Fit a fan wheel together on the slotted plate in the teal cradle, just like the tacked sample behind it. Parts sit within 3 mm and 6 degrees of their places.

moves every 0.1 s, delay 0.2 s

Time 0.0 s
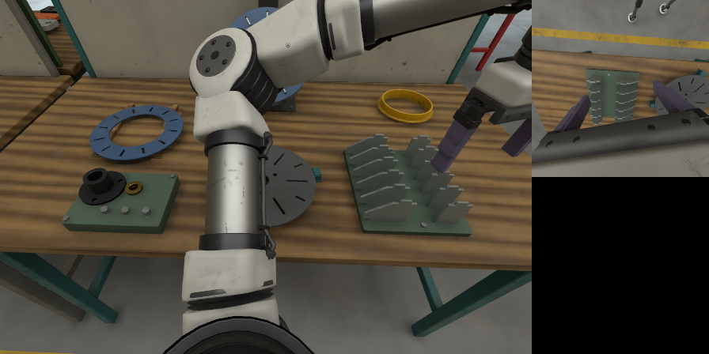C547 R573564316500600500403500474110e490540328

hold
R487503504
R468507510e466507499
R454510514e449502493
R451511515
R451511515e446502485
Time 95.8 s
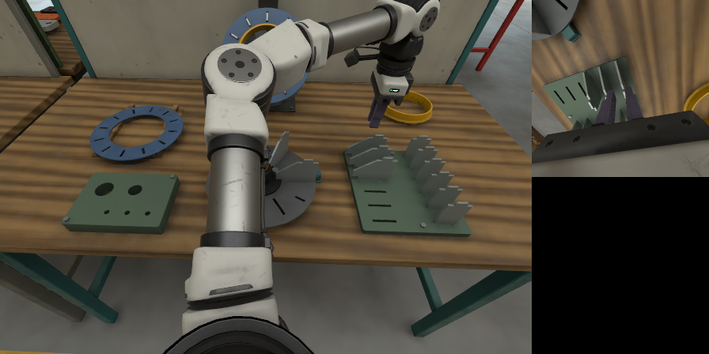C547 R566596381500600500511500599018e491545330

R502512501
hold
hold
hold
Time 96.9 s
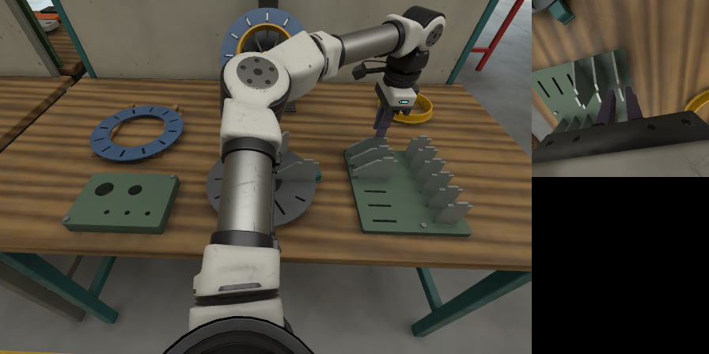C547 R570603382500600500504500600018e495549331

R500523500
R500516500
R500508500
hold
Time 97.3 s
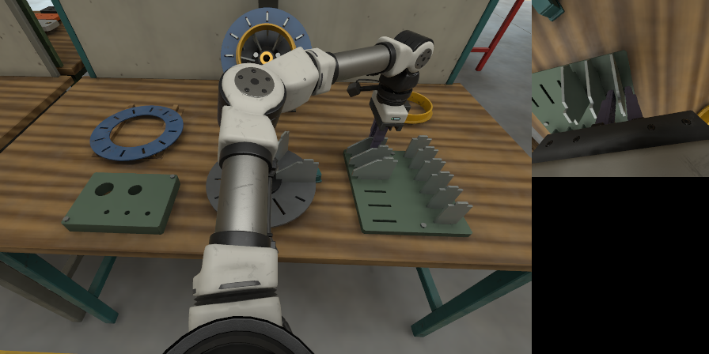C547 R570613381500600500504500600018e494553333

hold
R500500500500500499482
hold
hold
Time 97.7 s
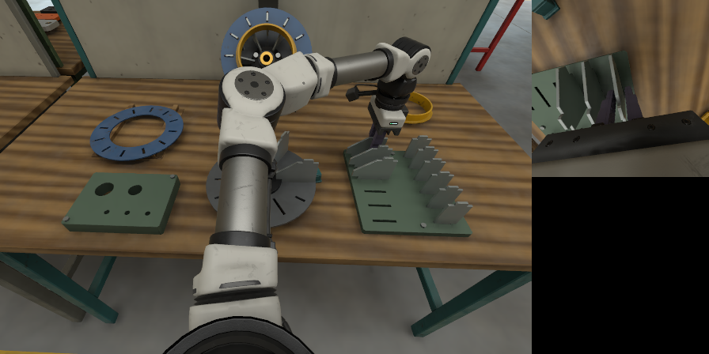C547 R570615381500600500504500600018e494554333

hold
hold
hold
R500493499
R500486499
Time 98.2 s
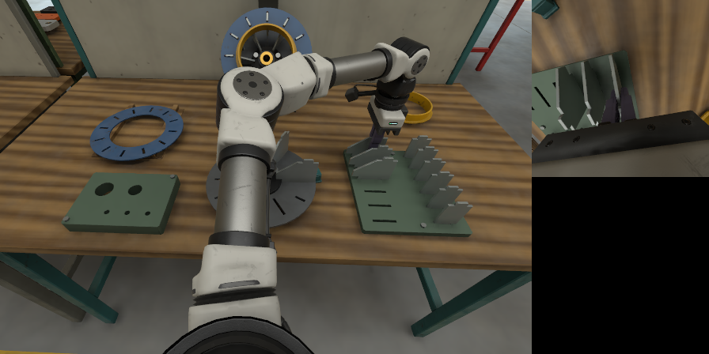C547 R570615381500600500504500600005e493554333

R500478500
R500472500
R500467500
R500464500
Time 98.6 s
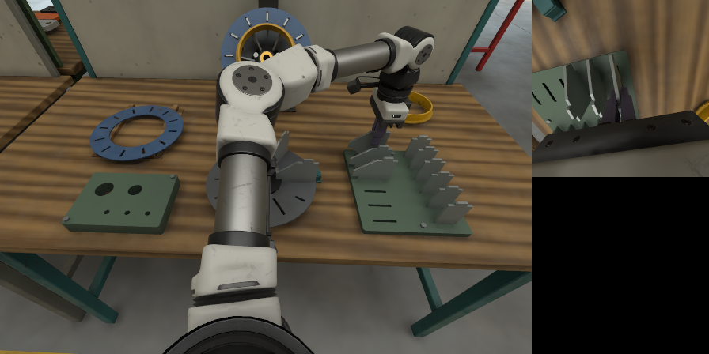C547 R570609381501600500504500600005e494552332

R498463499500505501500
R494466497500511501500
R486474493500515500500
R479482489500517500500
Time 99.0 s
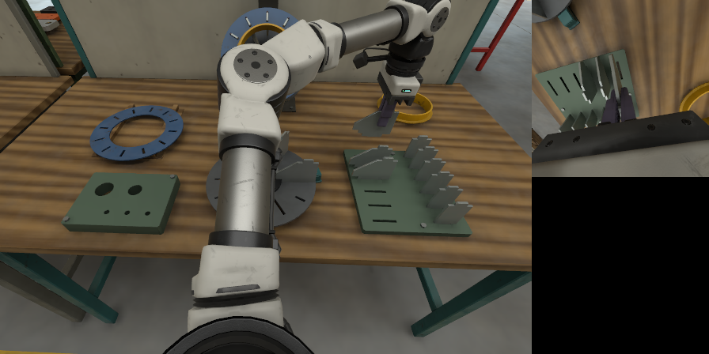C547 R569594381500600500509500600005e495545330

R474490486500518500500
R473495485500518500500
R473498485500518500500e467501495
R473499485500519500500
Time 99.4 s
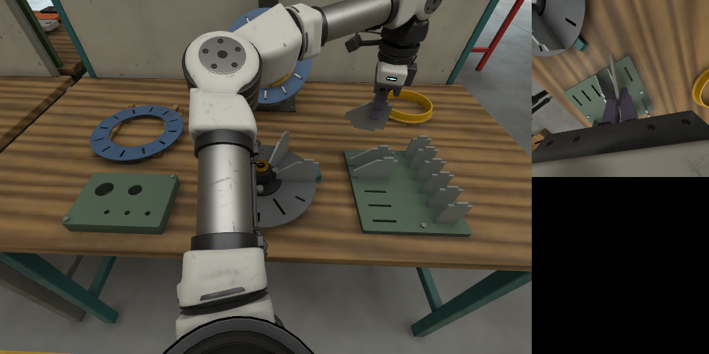C547 R560588376500600500534500594005e487541328

R472499485499519500500
R472498485499518501500
R472499485500518501500
R473500484500518500500
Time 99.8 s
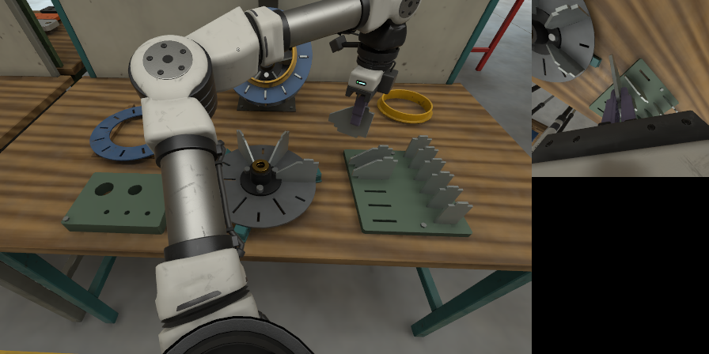C547 R548587370500600500558500581005e472541325

R473500484499518500500
R473499485499518500500
R472499485500518500500
R472499485500518500500
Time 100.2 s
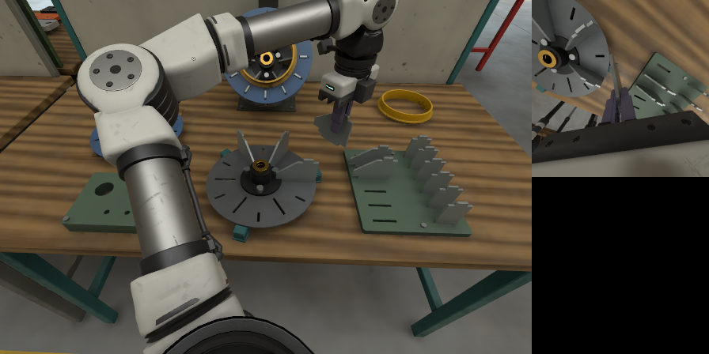C547 R537587363500600500578500563005e460542321

R472500485500518500500
R473500485500518500500
R473499485500518501500
R473498485499518501500e477511486
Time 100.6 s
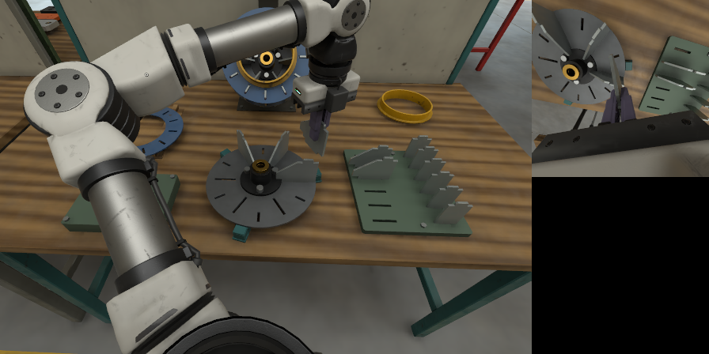C547 R525587356500600500592500540005e448544315

R472499485499518500500
R472499485500518500500
R472499485500518500500e477506480
R473499485500518500500e478497475
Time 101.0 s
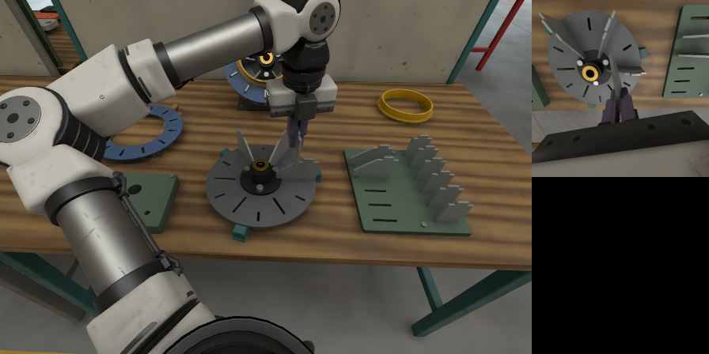C547 R513586350500600500599500514005e437548308

R473500485500518500500
R473500484500518500500e480505476
R472500484499518500500e481499472
R472500485499518501500e482497471
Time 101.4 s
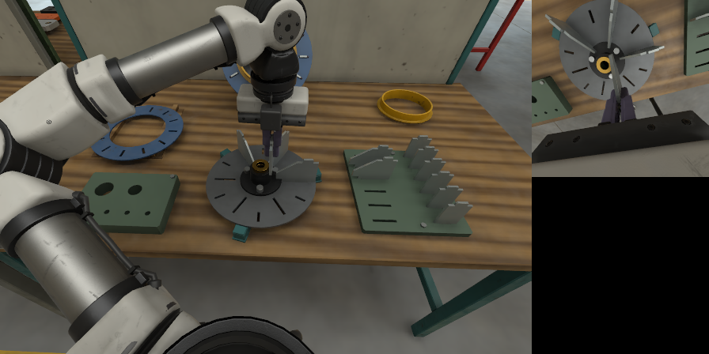C547 R501587343500600501599500487005e428550299

R472499485500518501500e483500471
R474501485500518500500e484499469
R478509488500516500500
R484518491500513500500
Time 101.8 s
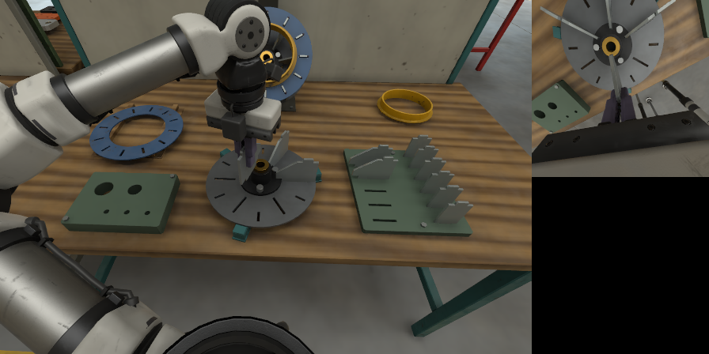C547 R489587337500600500592500461005e420550286

R492527496
R497531499500502500500
R500529500
R500525500
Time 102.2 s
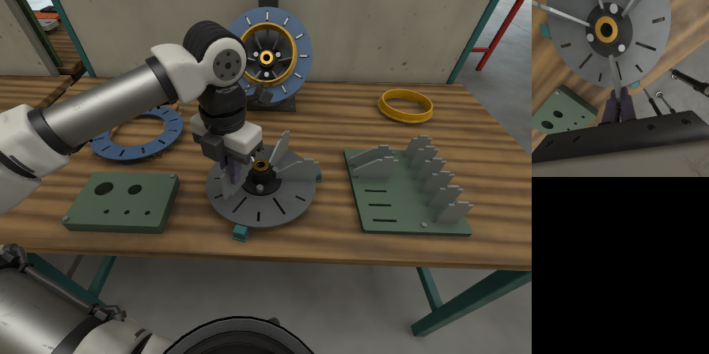C547 R484598334500600500585500447005e414557279

R500519500
R500513500
R500506500
R500502500
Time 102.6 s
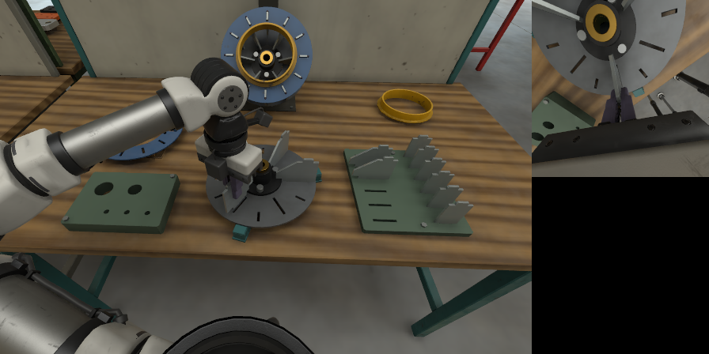C547 R484606334500600500585500447005e413561279

hold
hold
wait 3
R500501501
R500502501
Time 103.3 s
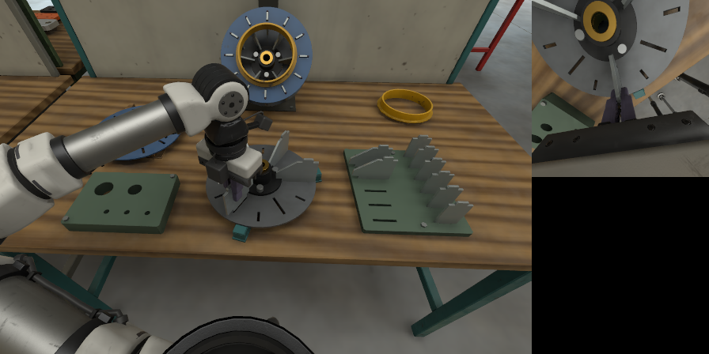C547 R484607334500600500585500447005e413562279

R500501501
hold
hold
hold
hold
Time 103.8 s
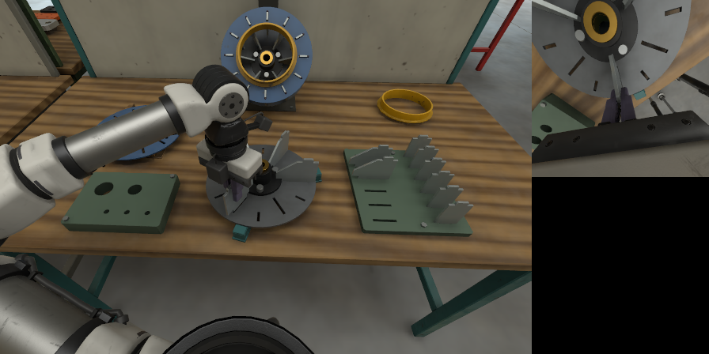C547 R484608334500600500585500447005e413562279

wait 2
R500501500
R500502500
R500502500
R500502500
R500502500
R500502500
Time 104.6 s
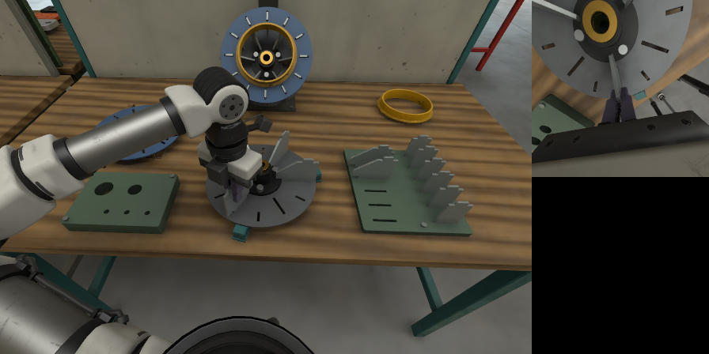C547 R484609334500600500585500447005e413562279

hold
hold
hold
R501500500
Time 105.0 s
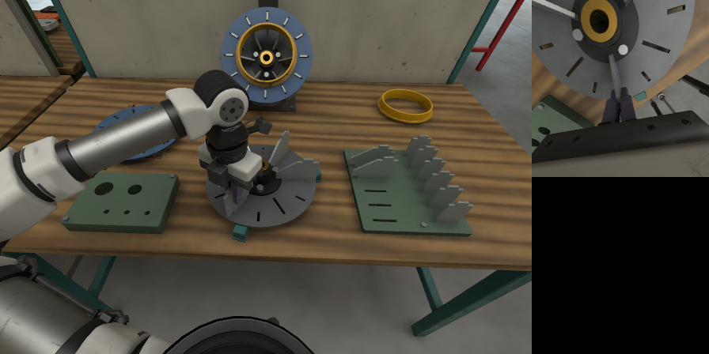C547 R484610334500600500585500447005e413563279

R501502500
R500503500
R500502500
R500501500
hold
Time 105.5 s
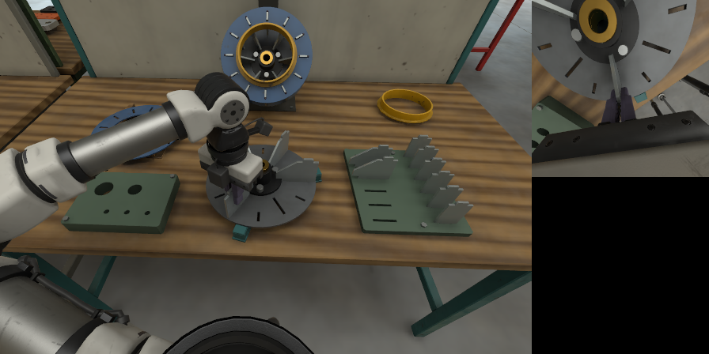C547 R484611334500600500585500447005e413563279

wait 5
R500501500500500500515
R500501500500500500513
hold
hold
hold
hold
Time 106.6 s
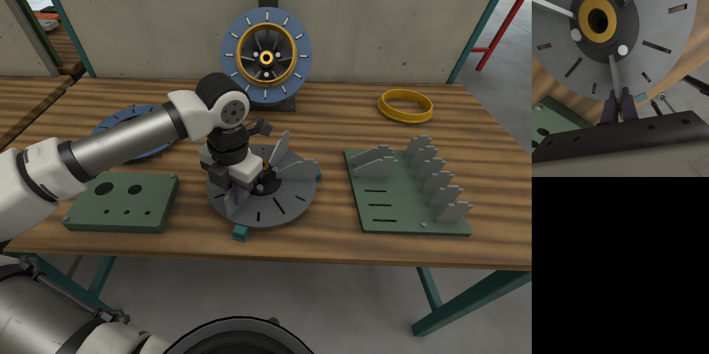C547 R484611334500600500585500447018e413563279

hold
hold
R500492500
R500483500
R500474501
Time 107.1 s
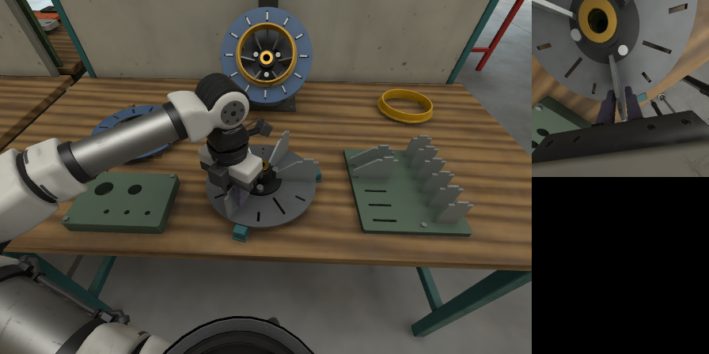C547 R484611334500600500585500447018e413563279

R502470501500501500500
R512470504500506500500
R525474508500510500500
R538485512500514500500
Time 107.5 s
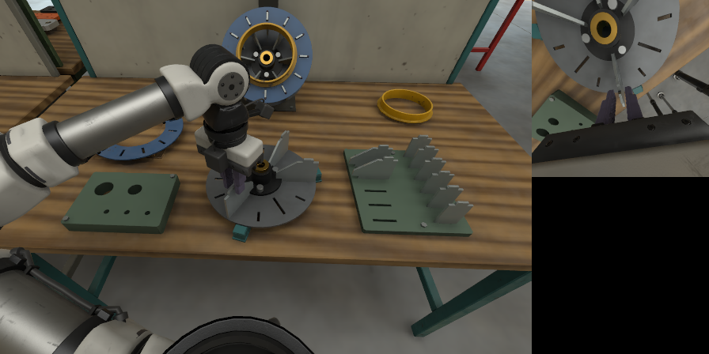C547 R485600335500600500584500446018e414558280

R546495514500516500500
R548500515500516500500
R549501514500516500500
R549501514500516500500
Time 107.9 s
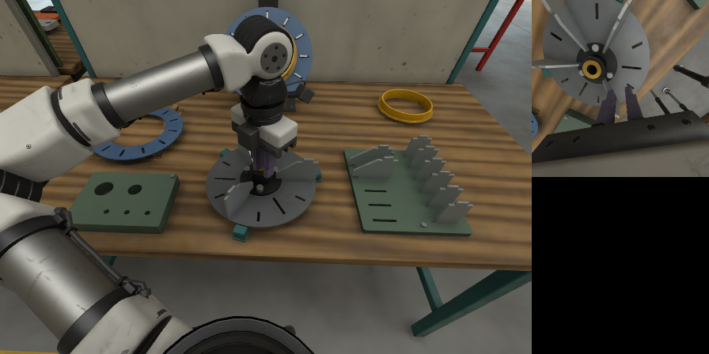C547 R501594340500600500571500429018e423553293

R549501514500516500500
R548500514500516499500
R548500515501516499500
R549500515501516499500
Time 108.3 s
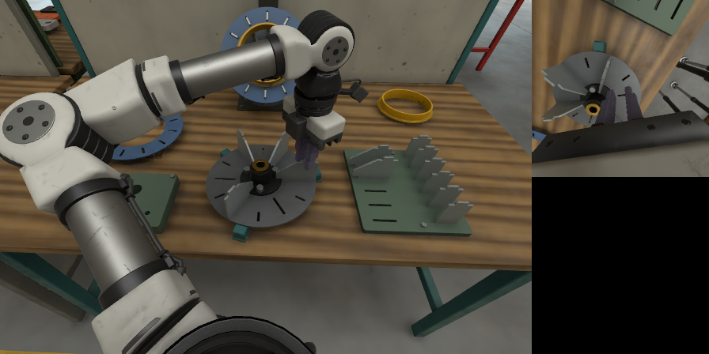C547 R525594347500600499549500413018e442551314

R549501514500517500500
R549501515500517500500
R549501516501516500500
R547500515501515499500
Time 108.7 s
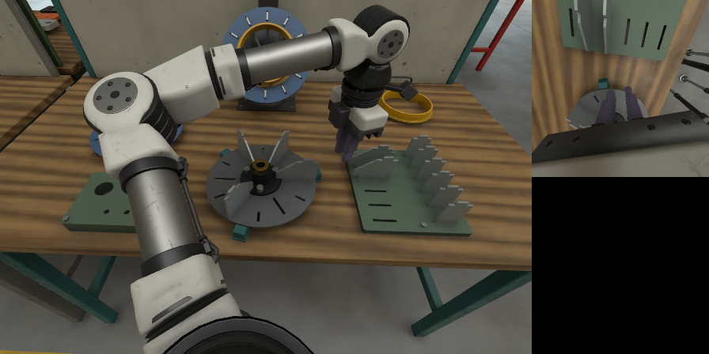C547 R543595352499600499530500404018e456551323

R544501513500515499500
R538506511500513500500
R530513509501511500500
R518517506501508499500
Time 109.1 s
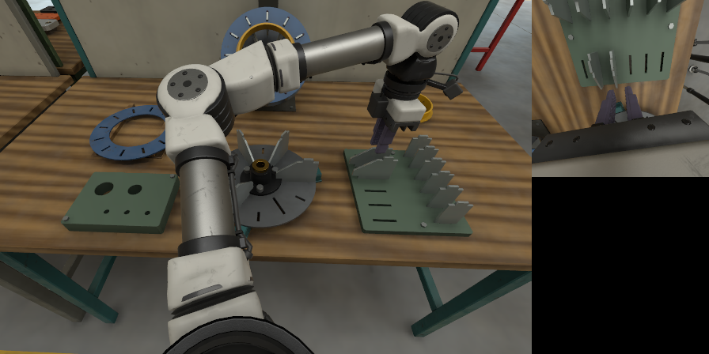C547 R563595358500600499507499400018e476552330

R507517503500505499500
R502511501500503500500
hold
hold
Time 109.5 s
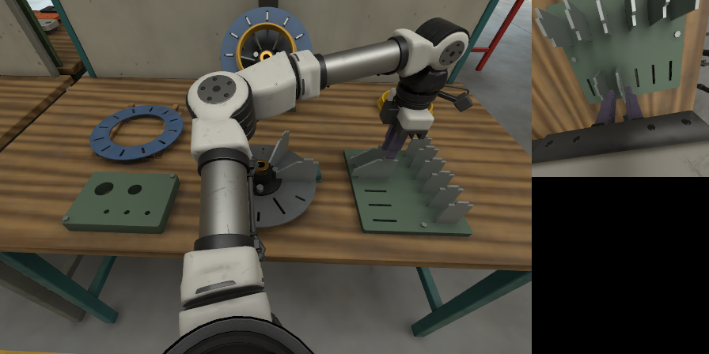C547 R569602360500600500497500400018e484556333

hold
hold
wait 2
R500507500
R500515500
